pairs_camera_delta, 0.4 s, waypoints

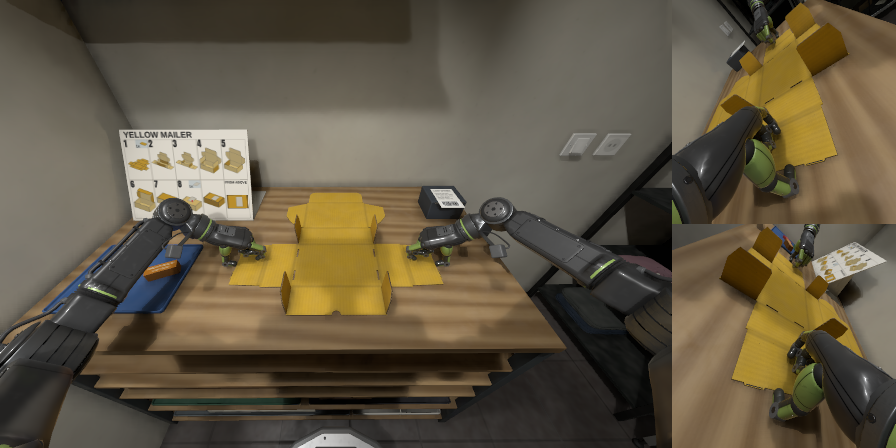R 253 112 644, -10 75 65, -97 -21 10, 33, tips 15 13 108, 16 78 108, 6 44 74, -10 40 66, -22 39 60. L -252 112 643, 10 75 66, -97 21 -10, 33, tips 16 -12 108, 16 -78 108, 7 -43 74, -10 -40 66, -21 -39 60. Base. Head 0 40. Camera 501, 0 -77 -64

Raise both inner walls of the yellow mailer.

R: position x=-19 y=-29 z=-25 rotation rx=+0.0 ry=-6.6 rz=+8.1 grip=-14 thumb thumb_x=+1 thumb_y=+5 thumb_z=-2 index index_x=+0 index_y=+0 index_z=+0 middle middle_x=+0 middle_y=+0 middle_z=+0 little little_x=+0 little_y=+0 little_z=+0 | L: position x=+18 y=-30 z=-26 rotation rx=+0.3 ry=+6.7 rz=-7.7 grip=-14 thumb thumb_x=+0 thumb_y=-6 thumb_z=-3 index index_x=+0 index_y=+0 index_z=+0 middle middle_x=+0 middle_y=+0 middle_z=+0 ring ring_x=+0 ring_y=+0 ring_z=+0 little little_x=+0 little_y=+0 little_z=+0 | base forward=+0 left=+0 turn_left=+0.0
